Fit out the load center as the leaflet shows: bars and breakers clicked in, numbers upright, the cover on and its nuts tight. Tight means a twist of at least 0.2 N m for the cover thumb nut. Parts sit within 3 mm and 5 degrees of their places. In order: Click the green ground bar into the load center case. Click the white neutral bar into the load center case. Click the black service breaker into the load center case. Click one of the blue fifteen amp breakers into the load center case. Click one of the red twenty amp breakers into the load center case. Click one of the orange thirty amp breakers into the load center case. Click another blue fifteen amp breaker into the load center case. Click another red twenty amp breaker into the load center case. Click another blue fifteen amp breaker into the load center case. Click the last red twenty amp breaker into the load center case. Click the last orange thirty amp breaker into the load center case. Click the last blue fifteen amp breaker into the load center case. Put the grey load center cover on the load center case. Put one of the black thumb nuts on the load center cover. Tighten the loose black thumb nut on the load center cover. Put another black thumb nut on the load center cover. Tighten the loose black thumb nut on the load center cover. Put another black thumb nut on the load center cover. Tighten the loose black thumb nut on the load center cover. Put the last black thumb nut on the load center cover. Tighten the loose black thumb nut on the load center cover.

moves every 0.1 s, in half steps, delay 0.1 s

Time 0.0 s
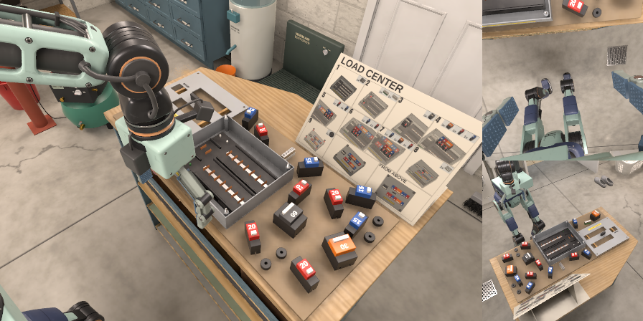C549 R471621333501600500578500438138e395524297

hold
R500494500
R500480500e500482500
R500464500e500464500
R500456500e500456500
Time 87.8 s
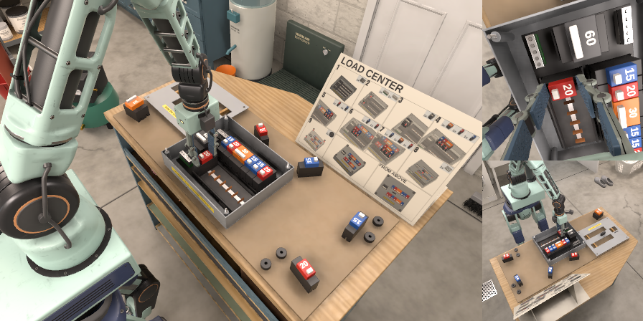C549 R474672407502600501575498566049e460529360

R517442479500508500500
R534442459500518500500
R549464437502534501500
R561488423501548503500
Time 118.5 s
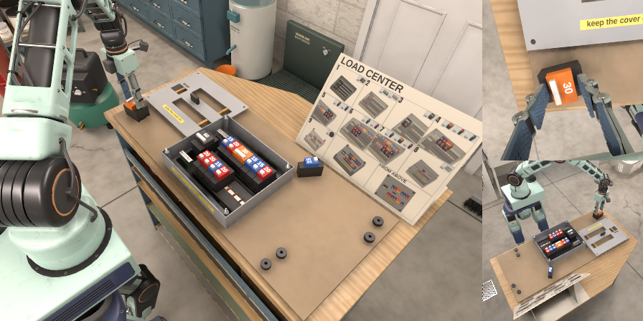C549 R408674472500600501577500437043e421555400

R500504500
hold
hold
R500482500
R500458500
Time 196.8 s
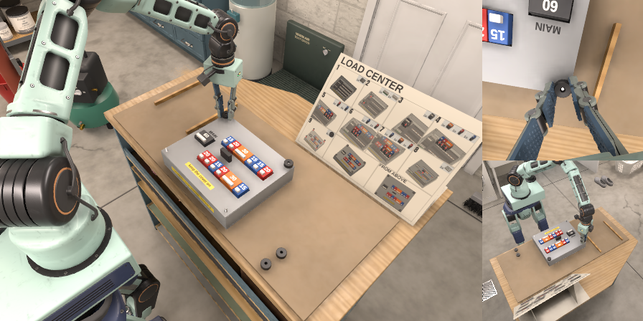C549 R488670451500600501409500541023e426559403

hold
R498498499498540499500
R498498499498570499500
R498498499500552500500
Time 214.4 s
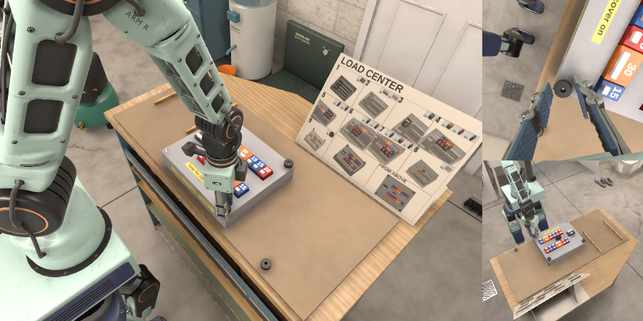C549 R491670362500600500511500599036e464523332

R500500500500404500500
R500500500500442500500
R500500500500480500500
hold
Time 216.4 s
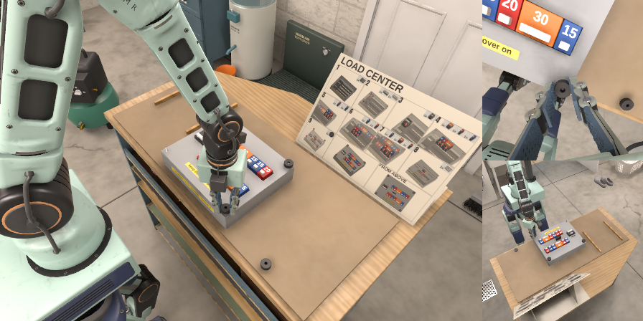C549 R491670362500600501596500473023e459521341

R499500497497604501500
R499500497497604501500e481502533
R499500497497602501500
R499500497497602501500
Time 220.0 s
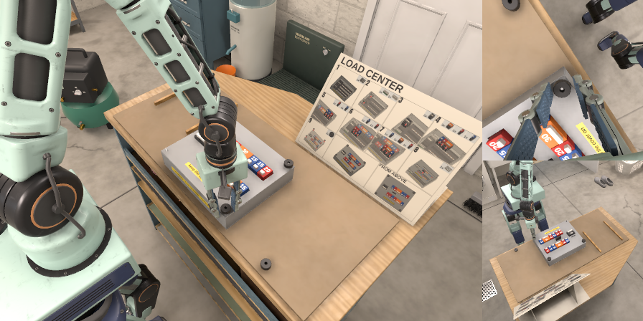C549 R491670362500600500416500446036e449523359

R500500500502398501500
R500500500502398501500
R500500500500396500500
R502500501500396500500
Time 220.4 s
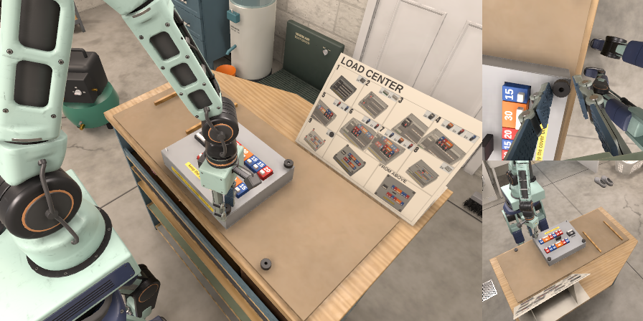C549 R491670362500600500479500402036e452522353

R500500500502398501500
R500500500502398501500
R498500499500396500500
R498500499500398500500
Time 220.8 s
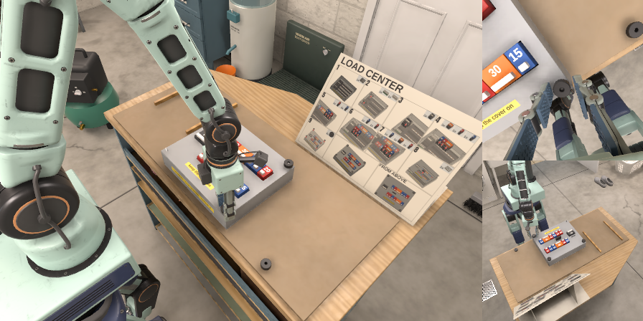C549 R491670362500600500555500416036e455522347

R500498500502398501500
R500498500501398503500
R500500500500398500500
R500502500500396500500e512500486
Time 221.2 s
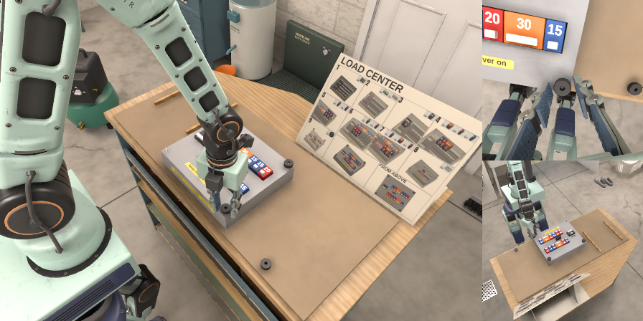C549 R491670362500600500598500480036e458521342

R500500500500398500500
R502500501502398501500
R500500500502400501500
R500500500500398500500
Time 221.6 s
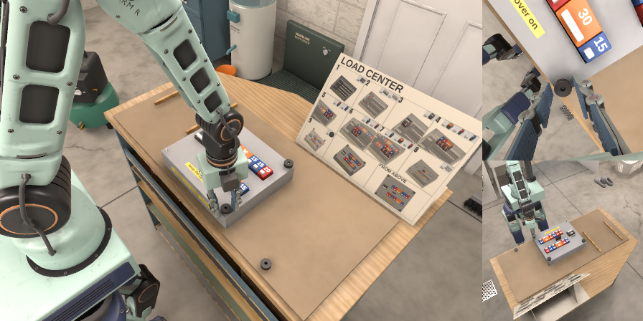C549 R491670362500600500584500554036e461522337

R500500500500396500500
R500500500502396501500
R500500500502398501500
R500500500500398500500
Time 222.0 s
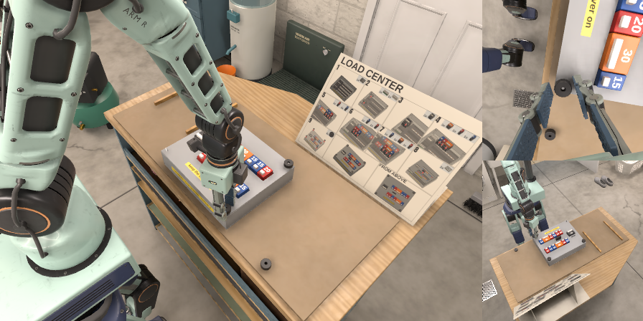C549 R491670362500600500521500598036e464522331

R500500500500398500500
R500500500502404501500
R500500500502440501500
R500500500
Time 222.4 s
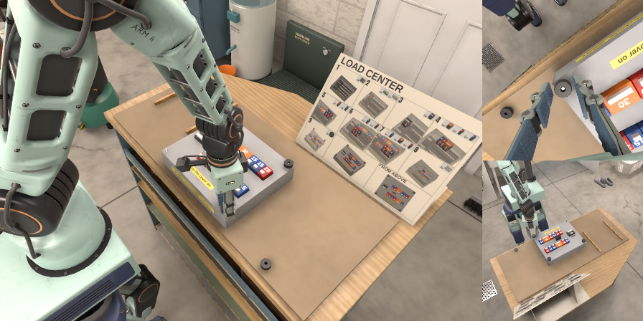C549 R491670362500600500458500591036e467524326

R500500500500498500500
R500500500
R500500500500502500477
R500500500500512500500
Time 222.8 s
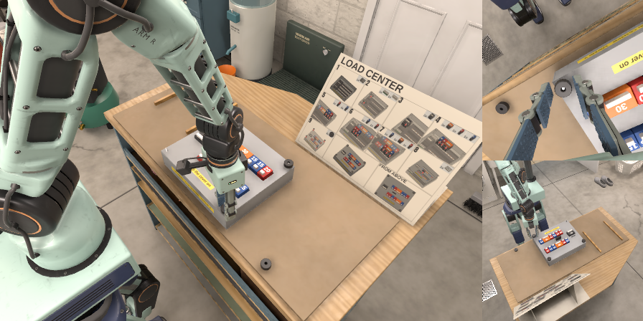C549 R491670362500600500457500590035e467524326

R500500500500528500500
R500500500500560500500
R501500498498590499500
R501500498498604499500
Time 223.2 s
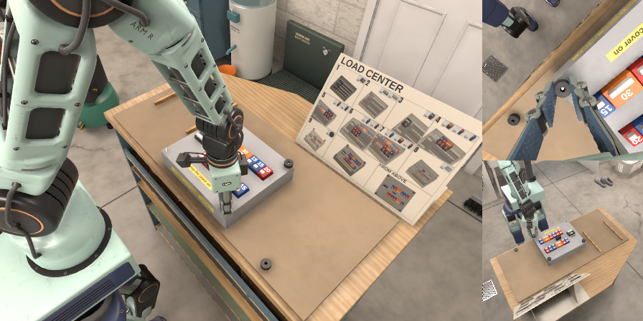C549 R491670362500600500488500599023e466523328

R501500498498608499500
R501500498498606499500
R499500497497604501500
R499500497497606501500
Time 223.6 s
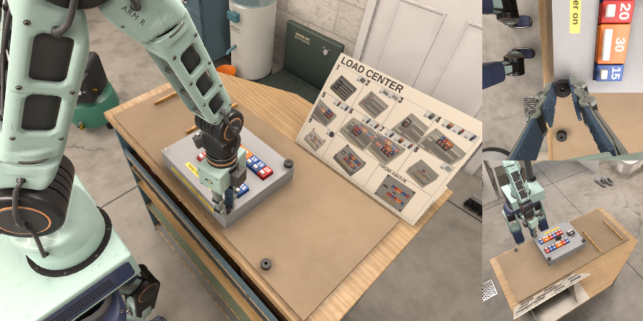C549 R491670362500600501571499570023e462522335

R499500497497608501500
R499500497497606501500
R499500497497606501500
R499500497497606501500
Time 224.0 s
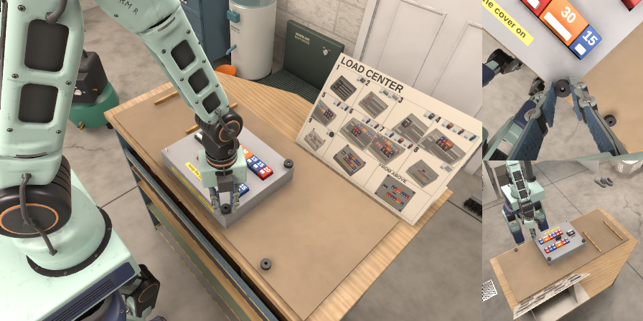C549 R491670362501600501600499507023e460521339

R499500497497606501500
R499500497497606501500
R499500497497608501500
R498500499499606502500
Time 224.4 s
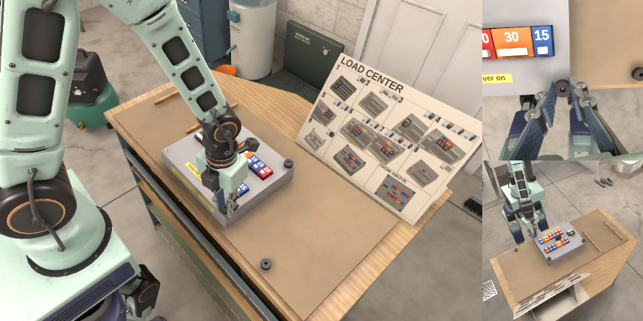C549 R491670362501600501566500425023e456521346

R498500499499604502500e484504532
R498500499499606502500
R498500499499606502500
R498500499499606502500
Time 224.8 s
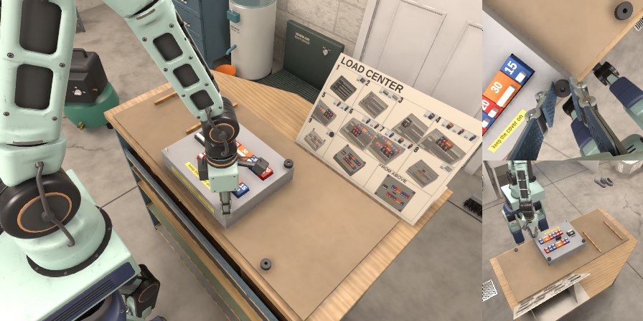C549 R491670362501600500491500400023e452522352

R498500499499606502500
R498500499499606502500
R498500499497604501500
R498498499497606501500
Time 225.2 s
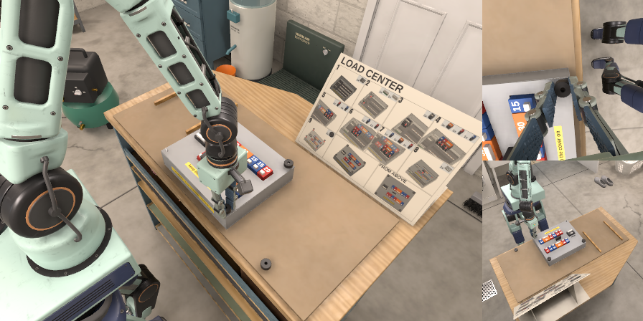C549 R491670362500600501429501429023e450523356

R498498499498606499500
R498498499498604499500
R498498499497606501500
R498498499497606501500
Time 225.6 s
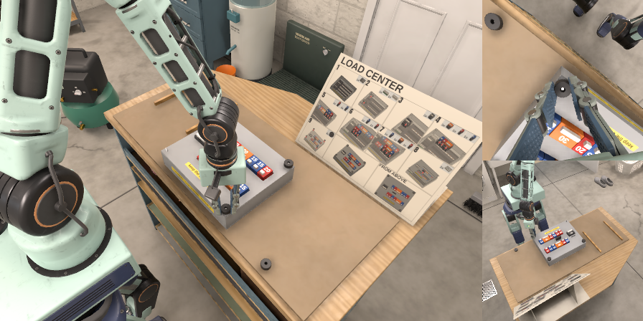C549 R491670362500600501400500503023e447524363

R498498499498606499500
R498498499498606499500
R498498499498600499500
R500498500498562499500
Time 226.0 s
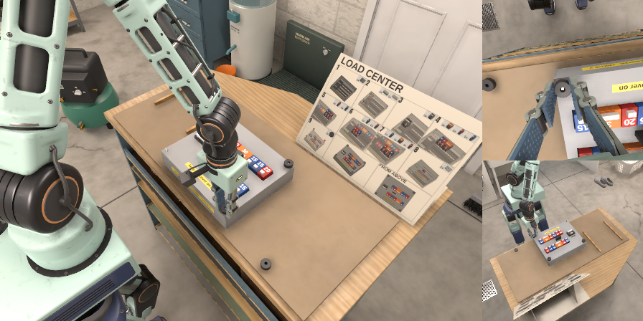C549 R491670362500600501432500574023e442528371

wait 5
R500496500
hold
hold
R500496500500544500500
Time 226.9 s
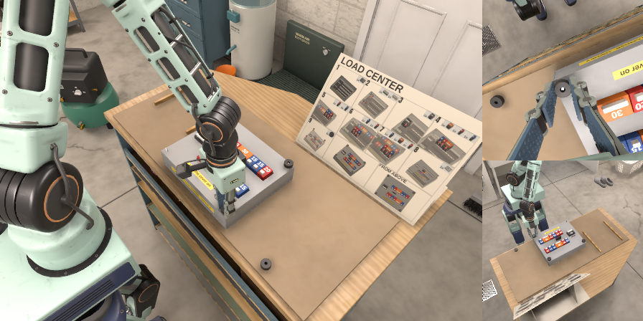C549 R491670362500600500446500584023e441529374

R500496500500578500500
R500496500500558500500
hold
hold
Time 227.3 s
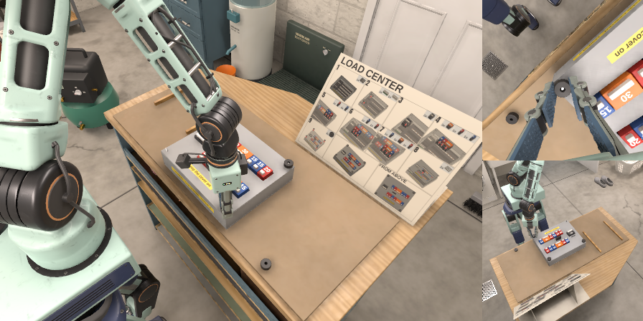C549 R491670362500600500481500598023e439531377

hold
R501496498500502500515
R501496498500502500514
R498498499
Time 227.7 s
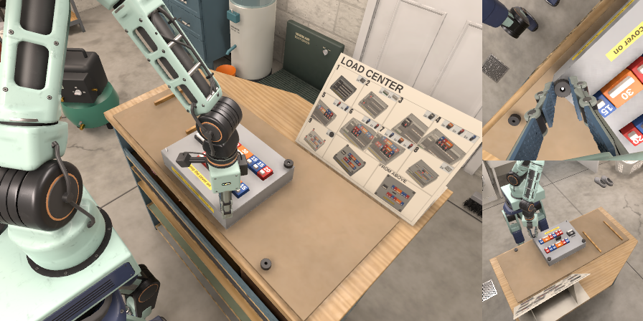C549 R491670362500600500481500598030e438531377

hold
hold
R500500500
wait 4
R500502500
hold
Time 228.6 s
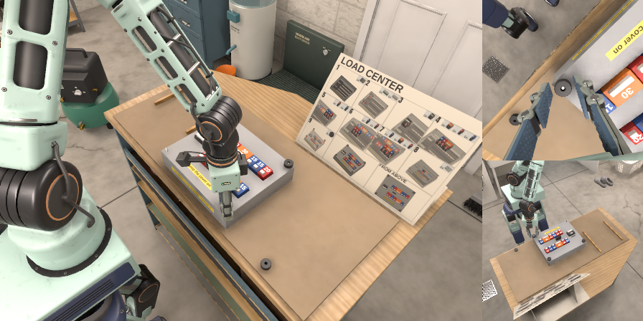C549 R491670362500600500482500598037e438531377

hold
hold
R500478500500500500505
R501458498500494500500
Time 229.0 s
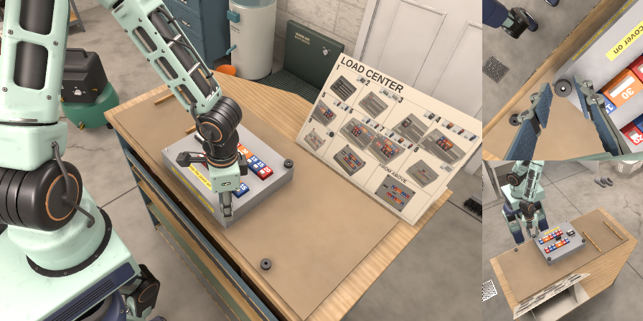C549 R491670362500600500482500598038e439531377

R507452490500464500500
R517458479500432500500
R525474472500412500500
R527490469500404500500
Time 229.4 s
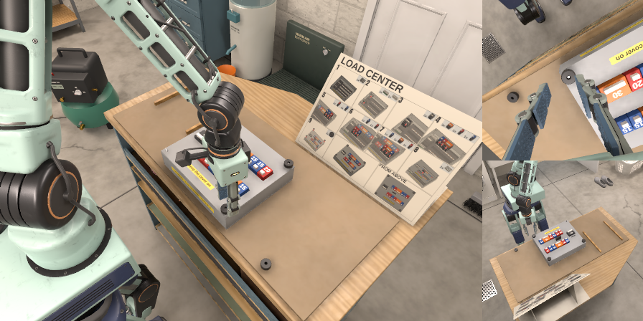C549 R493660359500600501449500586042e435525369

R528498467499404502500
R530500466500402500500
R530500468500402500500
R528500467500402500500
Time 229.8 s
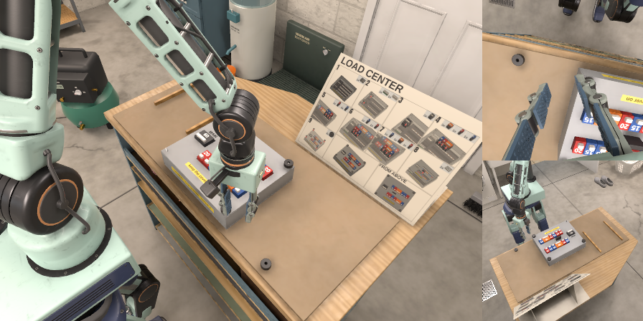C549 R500659352500600500404500528042e443522360

R528500467500402500500
R529500465500402500500
R528500467500402500500
R528500467502400501500
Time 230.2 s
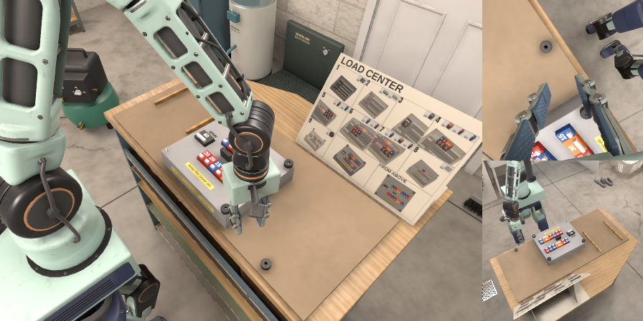C549 R507659343500600500415500447042e452521350

R528500467502400501500
R529502465500400500500
R527510469500402500500
R525518472500406500500
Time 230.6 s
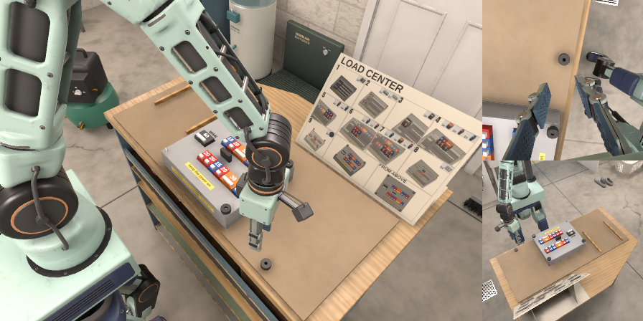C549 R512660337500600500466500406042e457521344

R517530479500432500500
R507534490501462498500e531516496
R502524496501482498500e519510503
hold
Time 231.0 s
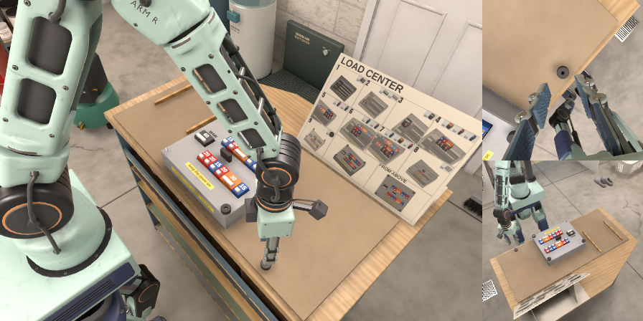C549 R515666333500600500510500400042e465524340

hold
hold
R500516500
R500536500
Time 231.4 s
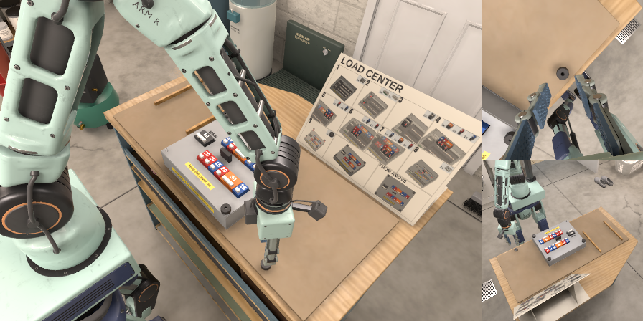C549 R515668333501600500510500401042e466525341

R502554501
R503562499
R500562500502500501500
R498554499502500501492
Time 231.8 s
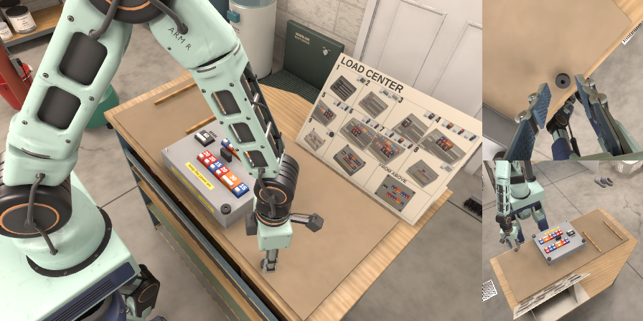C549 R515681333500600500510500401042e477532341

R498532499
R500512500500500500471
R499502502
R500502500
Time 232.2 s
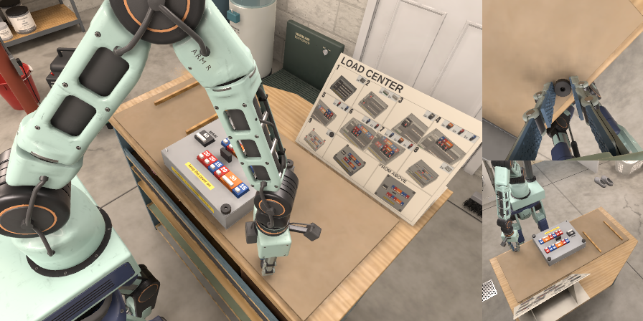C549 R515685333499600500510500401025e480535340

hold
hold
R500480500
R500454500
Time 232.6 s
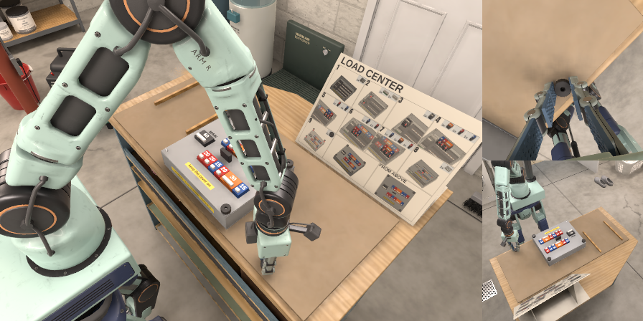C549 R515685333499600500510500401024e480535340

R500422500
R500404500498496499500
R499394502500472500500
R495398506499442502500
